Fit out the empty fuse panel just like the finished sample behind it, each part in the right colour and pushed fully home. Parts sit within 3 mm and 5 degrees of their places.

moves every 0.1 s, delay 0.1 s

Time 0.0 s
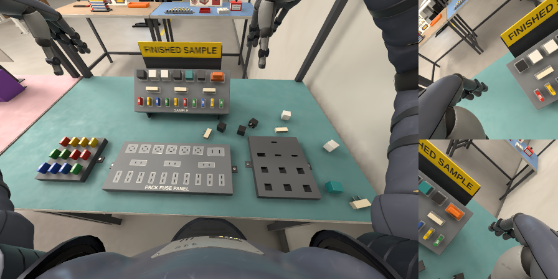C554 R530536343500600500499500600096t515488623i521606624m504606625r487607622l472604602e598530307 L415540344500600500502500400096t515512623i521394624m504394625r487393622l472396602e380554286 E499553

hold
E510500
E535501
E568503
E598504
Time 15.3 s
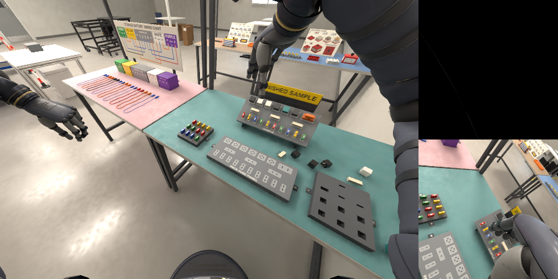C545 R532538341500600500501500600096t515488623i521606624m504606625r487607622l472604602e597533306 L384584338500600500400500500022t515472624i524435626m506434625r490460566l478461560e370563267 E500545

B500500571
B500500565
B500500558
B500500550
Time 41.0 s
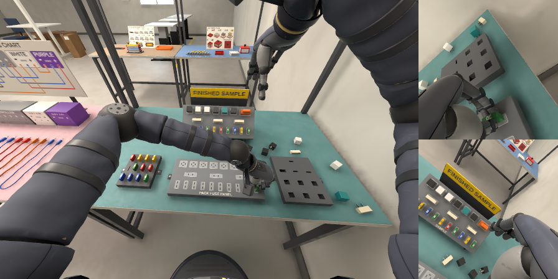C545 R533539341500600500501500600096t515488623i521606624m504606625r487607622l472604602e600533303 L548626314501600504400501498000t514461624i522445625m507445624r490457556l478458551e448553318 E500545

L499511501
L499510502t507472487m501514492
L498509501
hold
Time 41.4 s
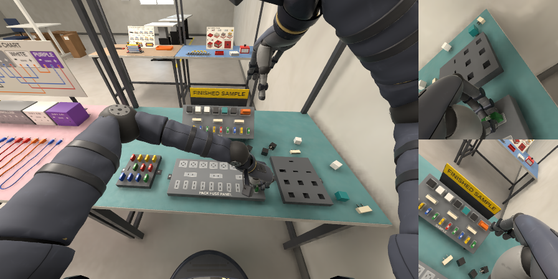C545 R533539341500600500501500600096t515488623i521606624m504606625r487607622l472604602e600533304 L548627314501600504400501499001t514461624i522446625m504445624r490457556l478458551e448554318 E500545

hold
L499510500
L499512500
L499513500t505471486m501513494
L499514500
hold
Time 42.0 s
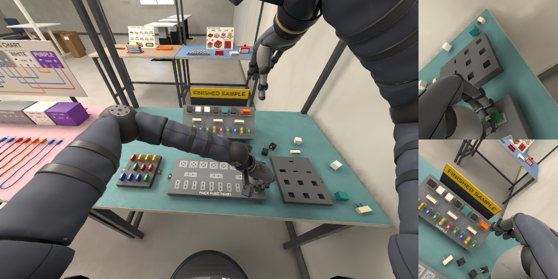C545 R533539341500600500501500600096t515488623i521606624m504606625r487607622l472604602e600533304 L548628314501600504400502498000t514461624i522446625m507445624r490457556l478458551e448554318 E500545

hold
L499510500
L499507500
L500505500
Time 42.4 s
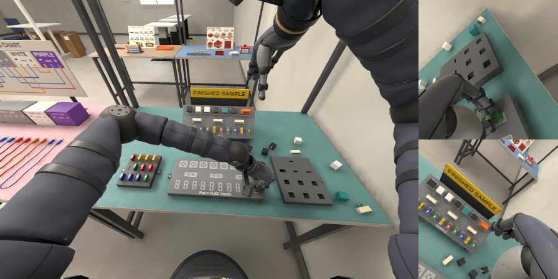C545 R533539341500600500501500600096t515488623i521606624m504606625r487607622l472604602e600533303 L548627314501600504400501498000t514461624i522445625m508445625r490457556l478458551e448554318 E500545

L500502499
L500499499
L500497500
L500497499
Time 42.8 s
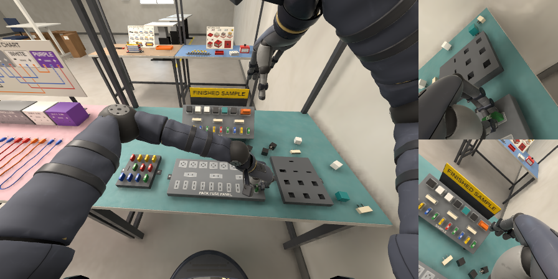C545 R532539341500600500501500600096t515488623i521606624m504606625r487607622l472604602e600533303 L547627313500600503400500498001t514461624i522445625m508445625r490457556l478458551e448553317 E500545

L500497499
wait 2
L500499499t502485494i499507497m498507496
L500500499t499500500i500501500m500501500
Lt500501500i500498500m500498500
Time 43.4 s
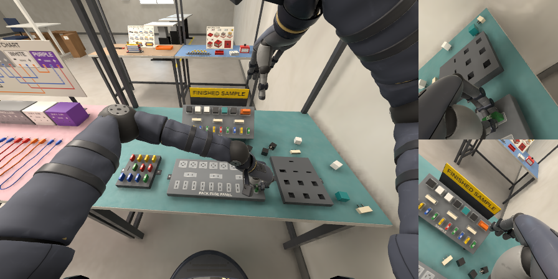C545 R532539341500600500501500600096t515488623i521606624m504606625r487607622l472604602e600533303 L547627313500600504400500498002t514462624i523444625m508444625r490457556l478458551e448554317 E500545

Lt500502500i500497500m501497500
L500501500t501503500i500496500m501496500
Li500496500m500496500
Li500499500
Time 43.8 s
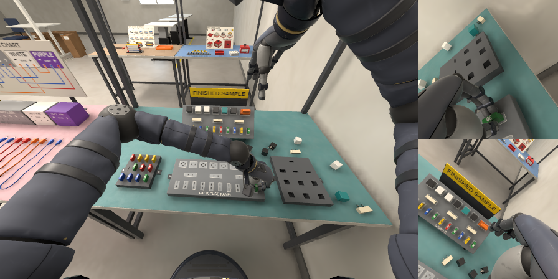C545 R532539341500600500501500600096t515488623i521606624m504606625r487607622l472604602e600533303 L547627313500600504400500498010t514465624i523440625m509440626r490457556l478458551e448554318 E500545

L500497500t500501500m499498500r500501502l500501501
L500492500t500501500i501500500m499499500r500502506l500502505
L498487500m498500500r500501505l500501504e496489500
L495483500500501500500t500501500i501499500r500501503l500501503e494487499
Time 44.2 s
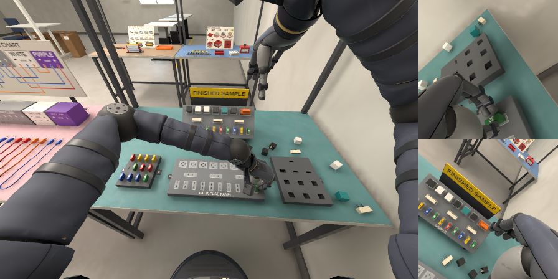C545 R532539341500600500501500600096t515488623i521606624m504606625r487607622l472604602e600533303 L547624313500600504400500498012t515466624i523440625m507438626r490459560l478460554e447552317 E500545

L490484502r500500502l501501504e488488499
L483488504499502500500r500500502l501501504
L479490505498503500500r500500502l501500504
L478493504498503500500r500500502
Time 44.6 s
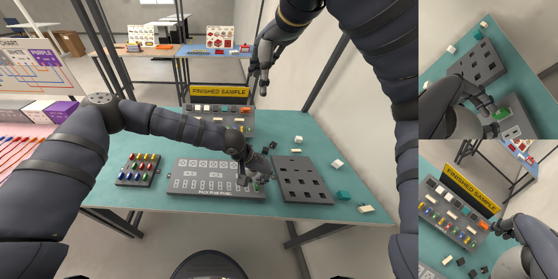C545 R532537341500600500501500600096t515488623i521606624m504606625r487607622l472604602e599532303 L541616315500600502400500501013t515467624i524440625m506439626r490459563l479461558e440546317 E500545

L480493504499503501500r500500502l500500501
L482493504499502501500r500500502
L487494503499502500500
L491496502r500501501
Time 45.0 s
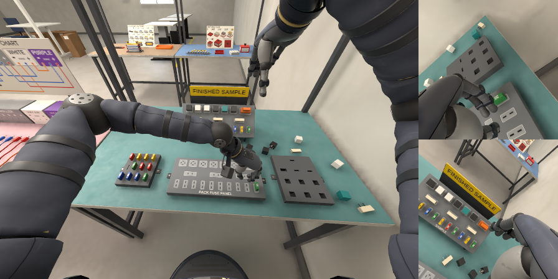C545 R532537341500600500501500600096t515488623i521606624m504606625r487607622l472604602e599532303 L533613316500600501400500505013t515467624i524440625m506439626r490459565l479461560e432546316 E500545

L495498501
Lr500500501
hold
hold
L491500501
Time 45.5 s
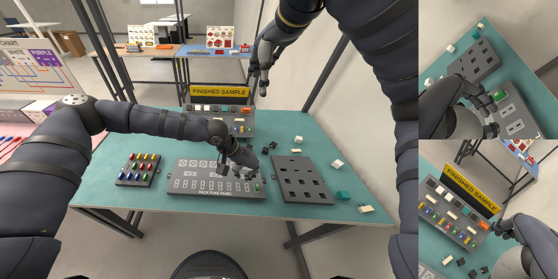C545 R532537341500600500501500600096t515488623i521606624m504606625r487607622l472604602e599532303 L532613317500600501400500505013t515467624i524440625m506439626r490460566l479461560e431546316 E500545

L480499503e482498497
L467499505e471498493
L457499507e461500488
L453500508e456504484
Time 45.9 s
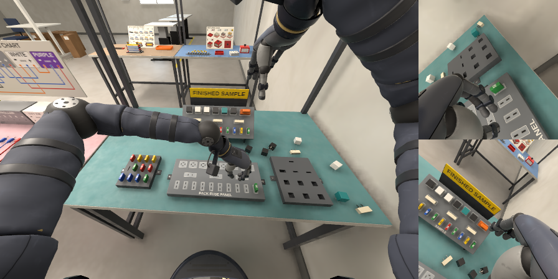C545 R532539341500600500501500600096t515488623i521606624m504606625r487607622l472604602e600534303 L521615318500600501400500505013t515467624i524440625m506439626r490460566l479461560e418548313 E500545

L452499509e458504482
L453499508e460504480
L453500508e463505478
L453500508e464506476
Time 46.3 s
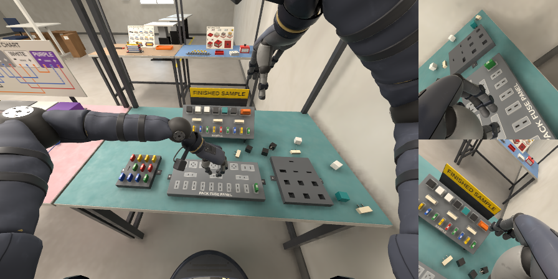C545 R532539341500600500501500600096t515488623i521606624m504606625r487607622l472604602e600533303 L501614322501600501400501505013t515467624i524440625m506439626r490460566l479461560e400550304 E500545

L453499509e467506475
Re501499499 L453500508499500501500e470504475
L453500508e473504474
L454499509e475503474
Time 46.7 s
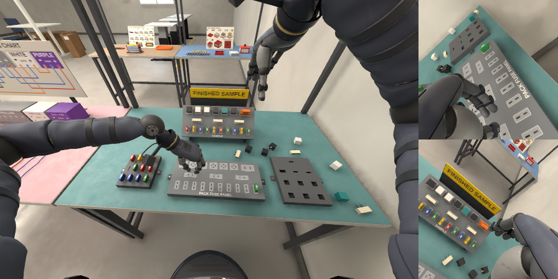C545 R533539341500600500501500600096t515488623i521606624m504606625r487607622l472604602e600533303 L480614326500600500400500505013t515467624i524440625m506439626r490460566l479461560e386552292 E500545

L454499509e477503474
L453500508e479502474
L452500507e482503475
L454504510e486503479
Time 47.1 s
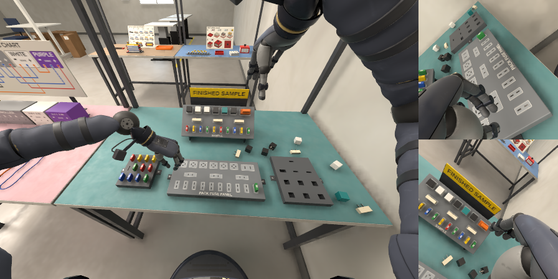C545 R532539341500600500501500600096t515488623i521606624m504606625r487607622l472604602e600533303 L460614329500600501400500505013t515467624i524440625m506439626r490460566l479461560e376554280 E500545

L457510512
L463513513
L469513513
L477511509
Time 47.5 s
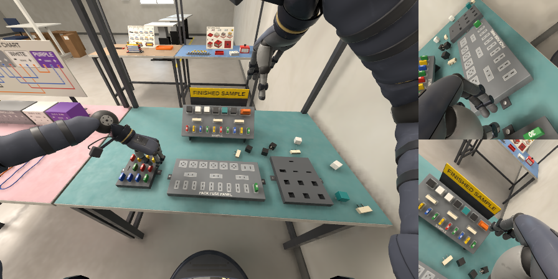C545 R533539341500600500501500600096t515488623i521606624m504606625r487607622l472604602e600533303 L442618334500600500400500505013t515467624i524440625m506439626r490460566l479461560e374556275 E500545

L485507506
L493504503
hold
hold
